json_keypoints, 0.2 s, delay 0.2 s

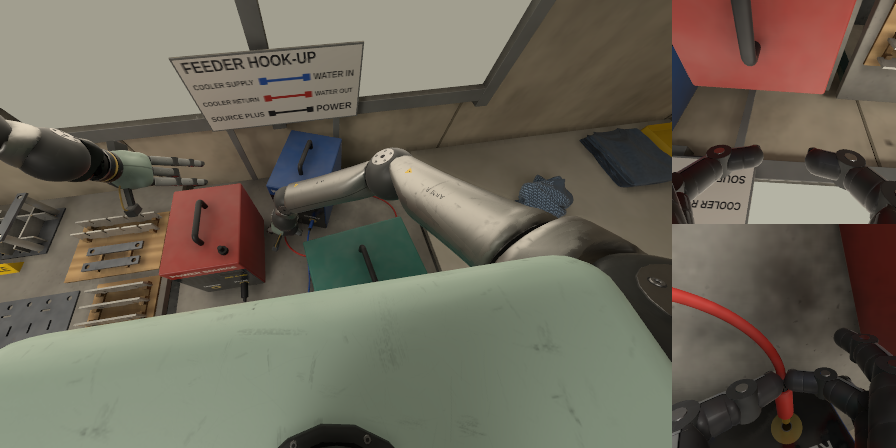R 509 131 49, 29 16 -94, 35 90 26, 0, tips 0 -10 128, 23 50 152, 0 8 132, -23 51 152. L 533 372 388, 49 0 -87, 0 100 0, 30, tips 0 25 129, 23 -103 129, 0 -23 130, -23 -102 129. Base. Camera 117 -6 846, 44 -7 -90, -15 -99 0
{"right": {"points": [474.1, 111.2, 162.3, 505.2, 121.8, 46.5, 512.1, 139.8, 51.7], "thumb": [0.0, -9.9, 127.6], "index": [23.0, 49.6, 151.6], "middle": [0.0, 7.8, 132.2], "ring": [-23.0, 51.2, 152.0]}, "left": {"points": [473.3, 372.9, 492.5, 532.8, 397.4, 388.2, 532.6, 347.3, 388.3], "thumb": [0.0, 24.8, 128.8], "index": [23.0, -103.0, 128.8], "middle": [0.0, -22.9, 130.5], "ring": [-23.0, -102.3, 129.3]}, "base": [0.0, 0.0, 0.000]}

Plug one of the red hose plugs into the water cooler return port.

{"right": {"points": [475.9, 110.3, 162.5, 507.1, 120.9, 46.7, 514.0, 138.9, 51.9], "thumb": [0.0, -3.2, 123.3], "index": [23.0, 49.3, 151.6], "middle": [0.0, -6.2, 122.0], "ring": [-23.0, 50.9, 152.0]}, "left": {"points": [473.1, 373.3, 492.5, 532.6, 397.7, 388.1, 532.4, 347.9, 388.3], "thumb": [0.0, 24.9, 128.7], "index": [23.0, -102.9, 128.9], "middle": [0.0, -22.8, 130.6], "ring": [-23.0, -102.3, 129.4]}, "base": [-0.2, 0.1, 0.000]}
